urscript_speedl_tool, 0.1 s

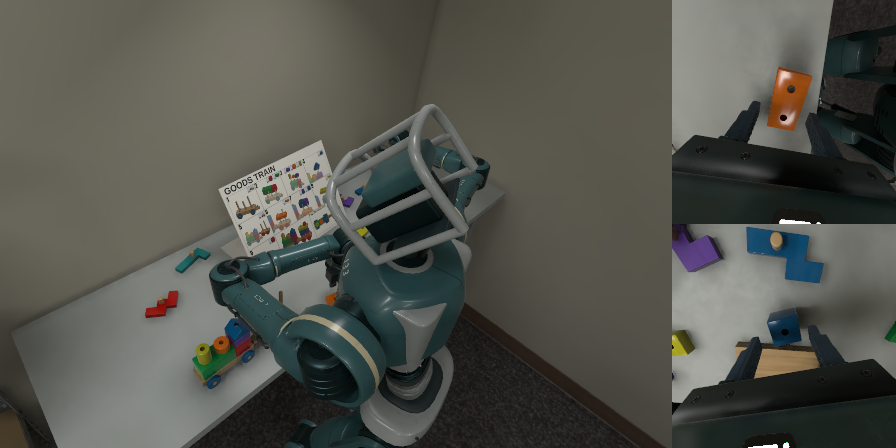R 273 866 1211, 0 100 0, 47 0 88, 65. L 81 894 717, 0 100 1, 51 0 -86, 65. Base. Camera 938, 5 66 75, 100 -8 0

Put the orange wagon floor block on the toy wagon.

speedl(in_tool([0.000, 0.000, 0.000, 0.00, 0.00, 0.00]), a=5) # right
rq_move(104) # right
speedl(in_tool([-0.001, 0.005, 0.030, 0.00, 0.00, 0.00]), a=5) # left
rq_move(105) # left
set_base([0.000, 0.000, 0.00])
